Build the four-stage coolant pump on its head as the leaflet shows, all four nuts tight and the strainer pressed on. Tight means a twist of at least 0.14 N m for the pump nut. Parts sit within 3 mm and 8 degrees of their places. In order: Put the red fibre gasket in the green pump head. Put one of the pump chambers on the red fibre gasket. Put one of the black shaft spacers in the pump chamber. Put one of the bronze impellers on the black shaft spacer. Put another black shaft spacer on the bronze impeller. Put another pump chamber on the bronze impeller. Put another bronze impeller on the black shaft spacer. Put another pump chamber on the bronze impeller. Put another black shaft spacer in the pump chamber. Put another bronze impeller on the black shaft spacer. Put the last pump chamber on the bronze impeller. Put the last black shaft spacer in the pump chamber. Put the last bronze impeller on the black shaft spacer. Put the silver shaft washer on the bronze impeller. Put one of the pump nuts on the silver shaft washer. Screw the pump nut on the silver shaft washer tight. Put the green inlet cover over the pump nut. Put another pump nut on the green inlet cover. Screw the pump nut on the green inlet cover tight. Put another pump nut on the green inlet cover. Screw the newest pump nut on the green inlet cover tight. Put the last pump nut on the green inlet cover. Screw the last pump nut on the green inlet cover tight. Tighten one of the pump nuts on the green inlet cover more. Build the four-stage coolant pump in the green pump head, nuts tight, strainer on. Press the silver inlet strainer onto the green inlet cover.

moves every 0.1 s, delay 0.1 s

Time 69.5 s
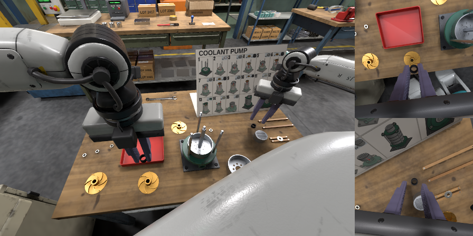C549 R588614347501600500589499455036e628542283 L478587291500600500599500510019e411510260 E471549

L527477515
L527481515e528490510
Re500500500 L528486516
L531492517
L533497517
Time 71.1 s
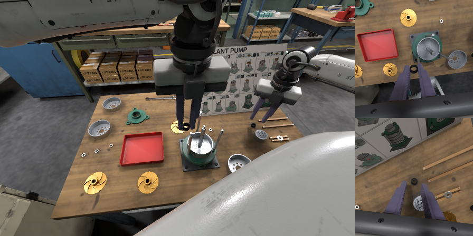C549 R588614347501600499590499455036e628542283 L506574306500600501599500511019e440507270 E471549

R496500503500499500500 L496500500500499500500 B500500492
R494500504 L495500500500499500500 B500500490
R492500504500498500500 L495500500500498500500 B500500489
R491500505500498500500 L494500499500498500500 B500500487
R490500506500498500500 L493500499500498500500 B500500485
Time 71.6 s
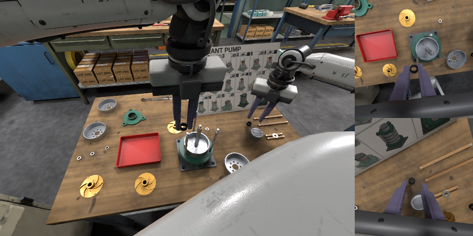C549 R584614349501600499591499458036e626541287 L503574306500600501599500513019e438507269 E471549

R488500506500497500500 L492500500500497500500 B500500484
R486500507500497500500 L491500500500497500500 B500500483
R485500508500497500500 L490500499500497500500 B500500482
R484500509500497500500 L490500498500497500500 B500500480
R483500509500496500500 L489500499500496500500 B500500479
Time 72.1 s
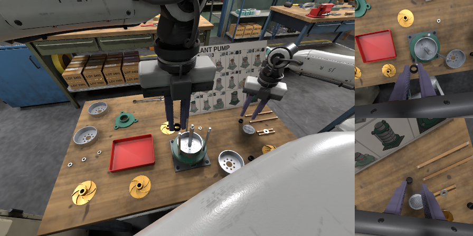C549 R578614352501600499592499462036e623539293 L499574306500600501598500518019e434507268 E471549

R482500508501496500500 L488500499499496500500 B500500479
R480499509501496501500 L487500498499496500500 B500500478
R479499509500496501500 L487500497500496500500 B500500477
R479500509500496500500 L486500498500496500500 B500500477
R477500509500495500500 L486500497500496500500 B500500477
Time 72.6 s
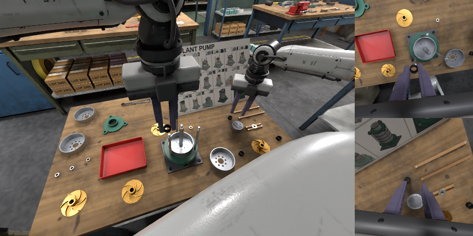C549 R566614358501600500595499470036e616535303 L491574305500600501596500526019e427506267 E471549

R477500509500495500500 L486500497500495500500 B500500476
R477500508500496500500 L486500497500495501500 B500500476
R477500508500496500500 L486500496500495501500 B500500477
R476500507500495500500e483493516 L485500496500495500500 B500500477
R475500507500495500500 L485500496499496500500 B500500477
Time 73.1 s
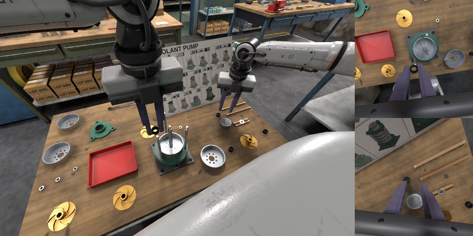C549 R555614362501600499597499477036e608533312 L484574303500600501594500534019e421506264 E471549

R476500507501495501500 L486500495499496500500 B500500477
R477500506501495501500 L487500495500495500500 B500500478
R477499505500496500500 L487499496500495500500 B500500479
R477500505500496500500e480495512 L487500495500496500500 B500500479
R477501504500496500500 L487500495500496500500e490500491 B500500480
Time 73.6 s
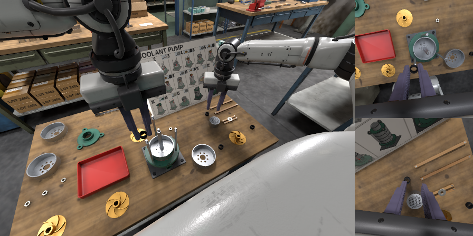C549 R542615365501600500599499486036e599533320 L477576301500600500591500542019e414506260 E471549

R479499504500496500500 L488499495500496500500 B500500482
R479499503500496500500 L489499495500496500500 B500500483
R481501503500496500500 L489501495499496500500 B500500484
R482500503500496500500 L490500496499497500500 B500500485
R483500502500497501500 L491500496500497500500 B500500487
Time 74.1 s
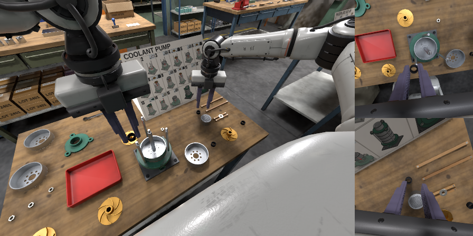C549 R529614368501600499600499495036e588529325 L469574298500600500587500550019e407505256 E471549

R484500502501497501500 L492500496500497500500 B500500489
R486500502501497500500 L493500496500497500500 B500500491
R487500501 L494500496500498501500 B500500492
R490500501500499500500 L494500497500498501500 B500500493
R492500501500498500500 L495500498500498500500 B500500495
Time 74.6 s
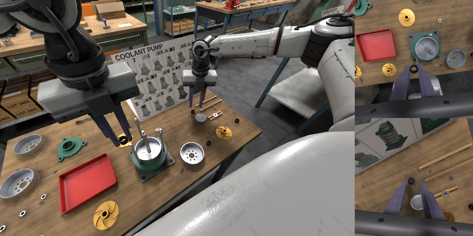C549 R521614368501600500600499499036e582529328 L466574296500600500584500554019e404505253 E471549

R493500500 L496500498 B500500497
R494500500500499500500 L497500498500499500500
R496500501
R496500501500499500500 L499500499
hold
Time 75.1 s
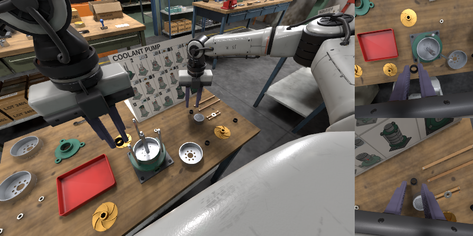C549 R518614369501600500600499502036e579529329 L464574295500600501583500556019e403505252 E471549

L499500500
hold
hold
E502500
E518501
E546503
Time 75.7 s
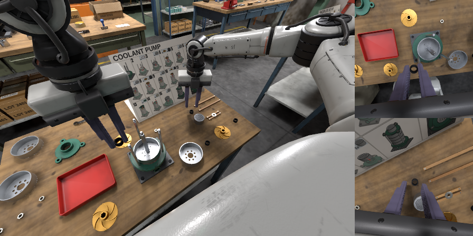C549 R520614369501600500600499500036e580529328 L465574295500600500584500554019e403505253 E473549

E571505
E579506
E563505
hold
hold
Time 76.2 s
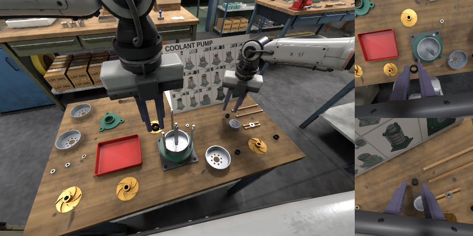C550 R564613354501600500594499467036e607529296 L488574304500600501597500523019e416504285 E492550

hold
hold
hold
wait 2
L505500503
L510500507
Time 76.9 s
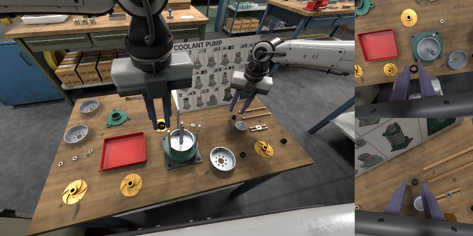C550 R567613353501600500594499465036e609529294 L490574305500600501598500522019e418504287 E493550

L515501510
L519502512
L521503512
L520503512
L516506510
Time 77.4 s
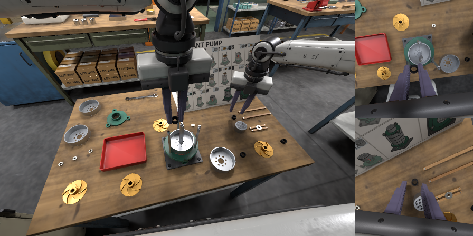C550 R567613353501600500594499465036e609529294 L499575310499600500598501521019e426506289 E493550

L511509507
L505509503
L502508501
L501505500
hold
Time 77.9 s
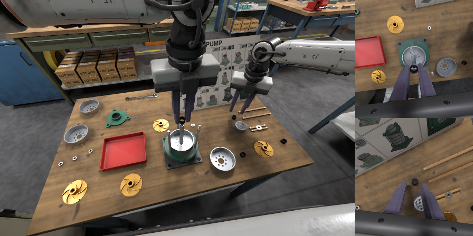C550 R567613353501600500594499466036e609529294 L503579312500600500598500521019e432508291 E493550

L500500500
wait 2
L500502500
L499504500
L499506500
L500506500
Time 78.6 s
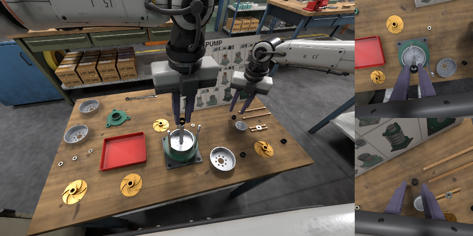C550 R567613353501600500594499465036e609529294 L503580312500600501598500521019e431509291 E493550

L500507500
L500507500
L500507500
L500506500
L500506500
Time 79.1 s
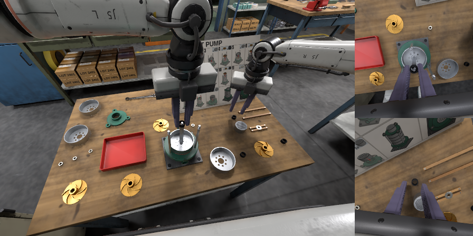C550 R567613353501600500594499465036e609529294 L503584313500600501598500522020e431511292 E493550

L500506501
L500504501
hold
hold
L500504500
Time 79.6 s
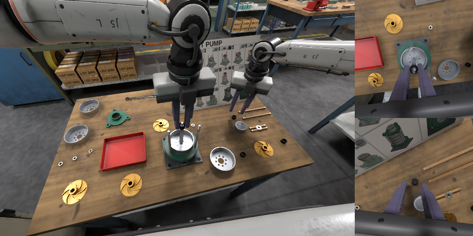C550 R567613353501600500594499465036e609529294 L503586313500600501598500521019e431512293 E493550

L500509500
L500514499
L500517499e500505501
L500518499
L500518499
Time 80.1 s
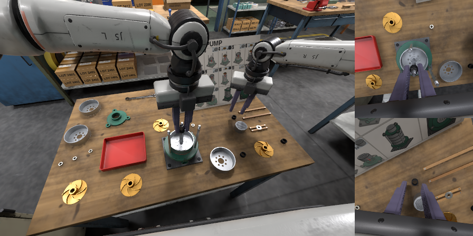C550 R567613353501600500594499466036e609529294 L503592312500600501598500522019e432514293 E493550

L500519500
L500519500
L500519500
L500519500
L500518500
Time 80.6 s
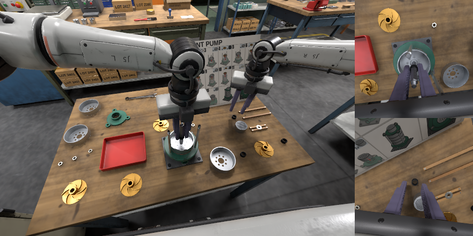C550 R567613353501600500594499466036e609528294 L503602312500600501598500521020e432519295 E493550

L500515500
L500512500
L500509500
L500507500
L501505500
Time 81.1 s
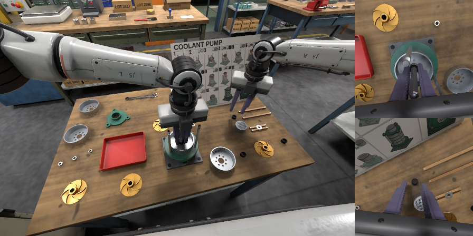C550 R567613353501600500594499465036e609528294 L503610312500600501598500521020e433523296 E493550

hold
hold
L500501500
hold
L500501500500500500510
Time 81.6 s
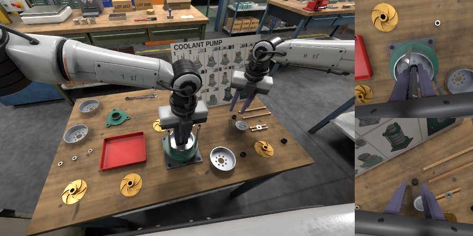C550 R567613353501600500594499465036e609528294 L503611312500600501598500521020e433524296 E493550

hold
hold
hold
hold
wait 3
L500491500
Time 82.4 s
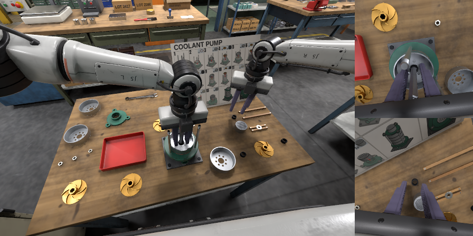C550 R567613353501600500594499466036e609528294 L503611312500600501598500521030e433524296 E493550

L500480500
L500470500
L499463500e497479495
L500458501
L501457500
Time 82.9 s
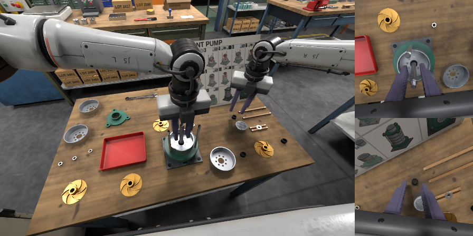C550 R567613353501600499594499465036e609528294 L503599312500600501598500522030e432517294 E493550

L500458499
L497461498499501500504
L490471493499503500500
L482482487500506500500
L475491480500508500500
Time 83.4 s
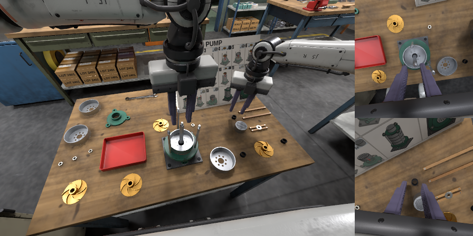C550 R567613353501600499594499465036e608529294 L501578311500600500598500519034e429508291 E493550

L469497475500509500500e467495489
L467499474500510500500
L467500475499511500500
L466501474499511501500
L465502473499510501504
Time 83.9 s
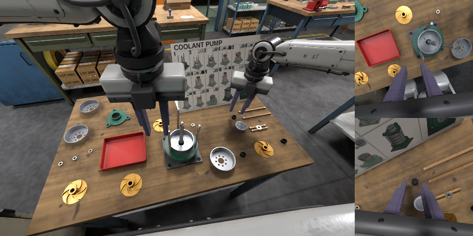C550 R567613353501600500594499466036e609529294 L485575298501600501600499501034e411506285 E493550

L466501473499510500500e466503481
L468501474499510500500
L470503476499510501500
L473508479499510501500
L482519486
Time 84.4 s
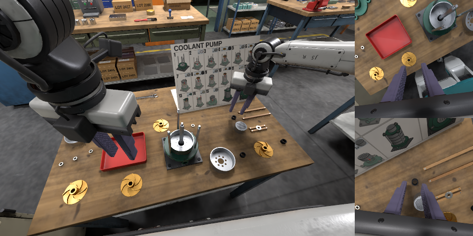C550 R567614353501600500594499465036e609529294 L465577283501600501598499480038e389511272 E493550

L491530492499502501500
L497537497500501501503e498515504
L499541499500500500500
L500542500
L500541501
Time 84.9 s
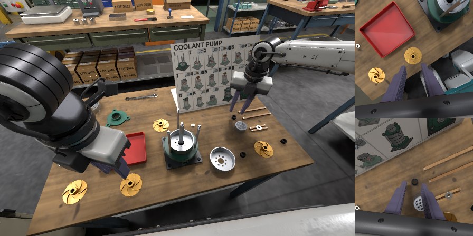C550 R567614353501600500594499465036e608529294 L462593280500600500597500476038e387519273 E493550

L500541502500500500503e502520507
L499541502500500500495
L499538501
L500532500
L500524500501500500505
